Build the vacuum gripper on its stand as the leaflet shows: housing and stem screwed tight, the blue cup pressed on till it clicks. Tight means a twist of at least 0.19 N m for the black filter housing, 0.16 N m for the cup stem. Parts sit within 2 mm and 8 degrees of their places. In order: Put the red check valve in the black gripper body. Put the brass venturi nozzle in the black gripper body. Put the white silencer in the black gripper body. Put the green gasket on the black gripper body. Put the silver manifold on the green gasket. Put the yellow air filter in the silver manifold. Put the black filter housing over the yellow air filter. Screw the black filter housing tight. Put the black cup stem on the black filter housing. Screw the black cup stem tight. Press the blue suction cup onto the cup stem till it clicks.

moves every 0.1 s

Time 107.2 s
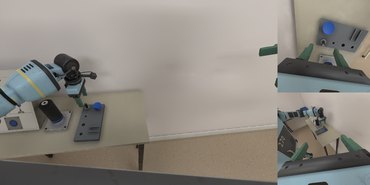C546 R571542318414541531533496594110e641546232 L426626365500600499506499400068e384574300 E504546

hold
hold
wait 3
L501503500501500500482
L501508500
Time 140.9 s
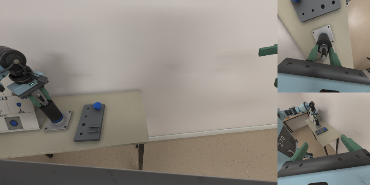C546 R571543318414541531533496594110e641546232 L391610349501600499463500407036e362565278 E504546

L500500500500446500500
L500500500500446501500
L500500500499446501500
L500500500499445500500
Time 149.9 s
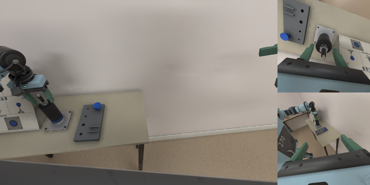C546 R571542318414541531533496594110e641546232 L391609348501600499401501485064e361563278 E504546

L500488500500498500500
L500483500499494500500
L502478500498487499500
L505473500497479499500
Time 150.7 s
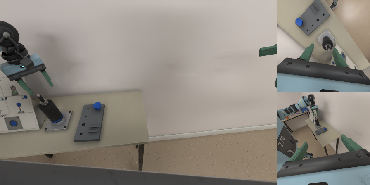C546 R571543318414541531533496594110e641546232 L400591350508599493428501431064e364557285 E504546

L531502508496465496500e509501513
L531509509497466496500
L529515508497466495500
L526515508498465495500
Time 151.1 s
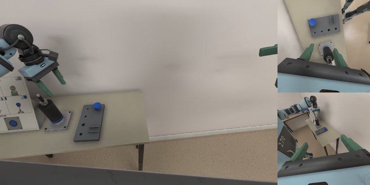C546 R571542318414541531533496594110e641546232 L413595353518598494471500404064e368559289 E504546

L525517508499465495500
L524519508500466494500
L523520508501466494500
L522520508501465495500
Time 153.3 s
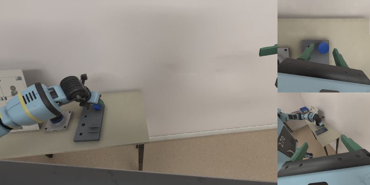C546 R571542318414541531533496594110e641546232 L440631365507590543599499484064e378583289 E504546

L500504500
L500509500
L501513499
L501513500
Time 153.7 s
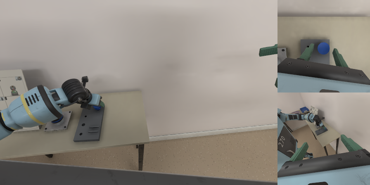C546 R571542318414541531533496594110e641546232 L441635364508590543599499484064e379584289 E504546

L500512500
L500509500
L500505500
hold
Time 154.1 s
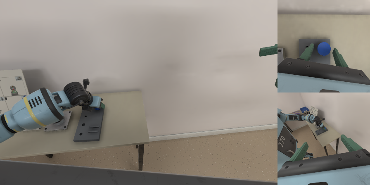C546 R571542318414541531533496594110e641546232 L441638365507590543599499484064e380586289 E504546

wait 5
L500500500500499500460
L500500500500499500460
L500500500500500500460
L500500500500500500460
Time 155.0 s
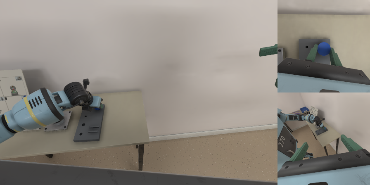C546 R571542318414541531533496594110e641546232 L441638365507590543599499485039e380586289 E504546

L500500500500500500490
L500500500500500500490
L500498500500500500490
L500494500
L500488500
L500482500
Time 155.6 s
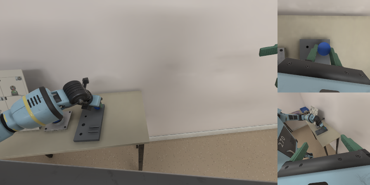C546 R571542318414541531533496594110e641546232 L441636365507590543599499485039e379585289 E504546

L498474499499498500500e496487504
L494466498499496500500
L488460497500495500500
L482457495500494500500
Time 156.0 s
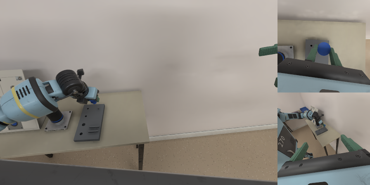C546 R571543318414541531533496594110e641546232 L438622364505590543599499489039e377579290 E504546

L475455493500494500500
L471457490499493500500
L467461489499493500500
L463464488500493501500
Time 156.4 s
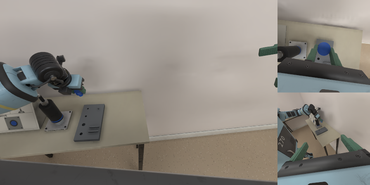C546 R571543318414541531533496594110e641546232 L426604360501590543600499499039e369570286 E504546

L460467487500493501500
L458471485500493500500
L457475485500493500500
L456479485500493500500
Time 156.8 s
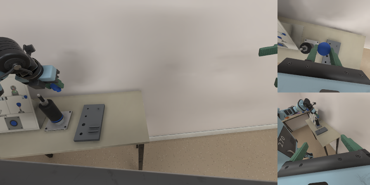C546 R571543318414541531533496594110e641546232 L408591354496590543600500510039e359561275 E504546

L459485486499495500500
L465492488499496500500
L475499491500497500500
L486504495500498500500
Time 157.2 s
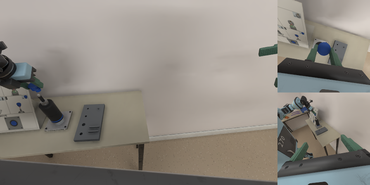C546 R571543318414541531533496594110e642546232 L393587349493590542599500516039e353554264 E504546

L494505498500499500500
hold
hold
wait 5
L500501500
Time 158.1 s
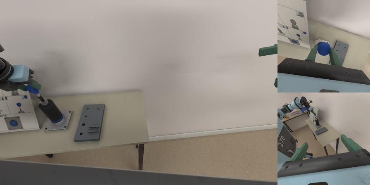C546 R571543318414541531533496594110e641546232 L392588348493590542599500517039e353553262 E504546

L499504500
L499506500
L499506500
L500505500
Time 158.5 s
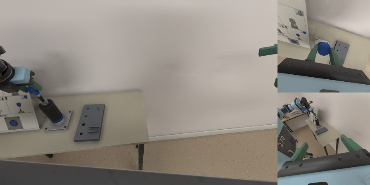C546 R571543318414541531533496594110e641546232 L391590348493590542599500517039e353553262 E504546

L500505500501500500500
L500506500
L500506499
L500506499
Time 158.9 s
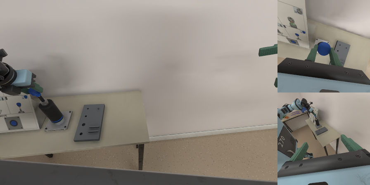C546 R571543318414541531533496594110e641546232 L391593348493590543599499517039e352553261 E504546

L500506500
L500506500
L500506500
L500507500
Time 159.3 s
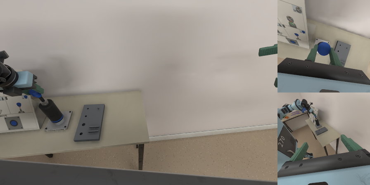C546 R571543318414541531533496594110e641546232 L391594349493590543599500517039e352553261 E504546

L500500500
hold
hold
hold
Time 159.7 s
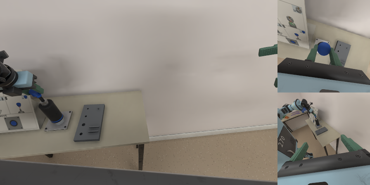C546 R571543318414541531533496594110e642546232 L391594348493590543599500517039e352553261 E504546

hold
hold
hold
L500499500
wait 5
L500499499500500500527
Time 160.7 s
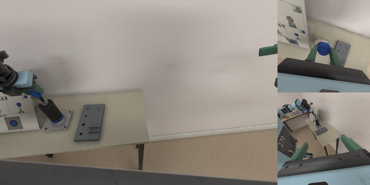C546 R571542318414541531533496594110e641546232 L391594348493590543599499517039e352553261 E504546

hold
hold
hold
hold
hold
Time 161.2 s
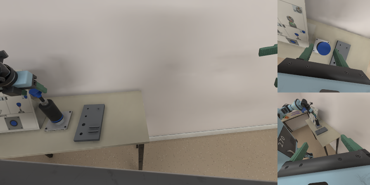C546 R571543318414541531533496594110e641546232 L391594348493590543599499517066e352553261 E504546

L500498500
L500493500
L501487500
L502482499
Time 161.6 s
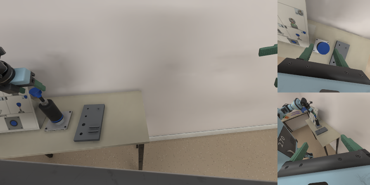C546 R571543318414541531533496594110e641546232 L392590348493590543599499517066e352553261 E504546

L507479493
L514476483501500500500
L522480472
L528487464502500500500
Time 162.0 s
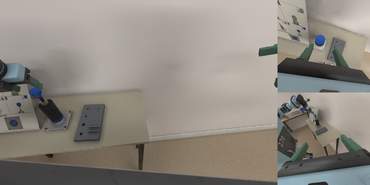C546 R571543318414541531533496594110e641546232 L399581339493589544599500517066e352550260 E504546

L528495464
L524500469
L518502478500500500500
L512502486
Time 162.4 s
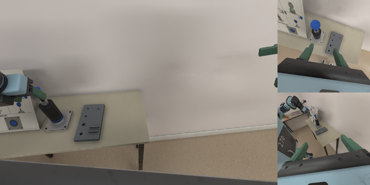C546 R571543318414541531533496594110e641546232 L408581327492588546599500517066e351548257 E504546

L506501492
hold
hold
L500501500
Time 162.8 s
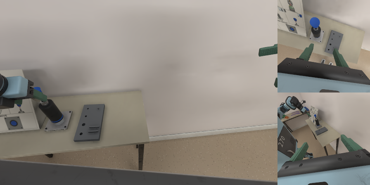C546 R571543318414541531533496594110e641546232 L408581326493589546599500517066e351548257 E504546

hold
hold
hold
hold
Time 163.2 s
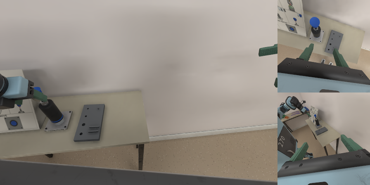C546 R571543318414541531533496594110e641546232 L409581326493589546599500517066e351548257 E504546

hold
hold
hold
hold
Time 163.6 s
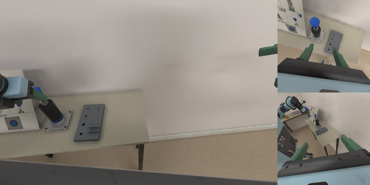C546 R571543318414541531533496594110e641546232 L409581326493589546599500517066e351548257 E504546

done
